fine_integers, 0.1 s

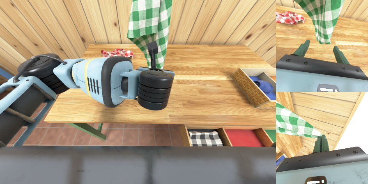R 613 -56 1390, 91 -22 -34, 40 34 85, 2. L 499 -71 977, 84 -17 -52, -20 -98 1, 80. Base. Head 0 55. Camera 204 0 1245, 57 0 -82, 0 -100 0
61262,-5560,138955,12425,15266,5951,193,49857,-7061,97720,26379,-2601,14869,8015,0,0,0,14,9601

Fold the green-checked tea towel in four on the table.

61261,-5549,138978,12420,15254,5973,0,50490,-9804,96371,27027,-1311,15077,8015,-2,-1,0,11,9600
